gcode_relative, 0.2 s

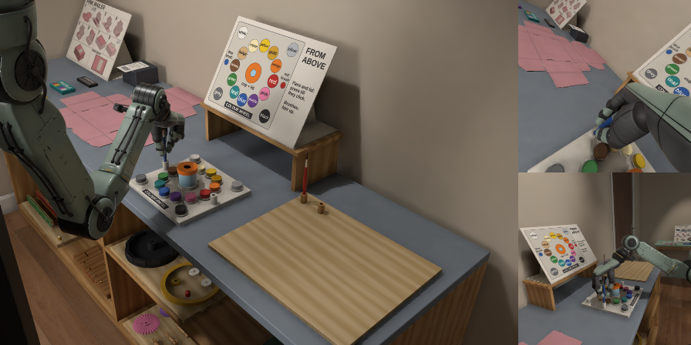R 192 558 91, -8 8 -99, 22 97 6, 3, tips 19 43 149, 31 64 150, 8 66 150, -14 48 80. Base. Camera 554 -799 831, -5 86 -51, 100 7 2

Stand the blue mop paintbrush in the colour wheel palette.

G91 G1 X0.0 Y0.0 Z0.0 A-3.2 B-0.2 C0.0 S0.0
M100 (thumb) 0.5 3.3 -0.9
M100 (index) -0.4 -1.3 -1.2
M100 (middle) -0.5 -1.1 -0.4
M100 (ring) 0.0 0.0 -2.0
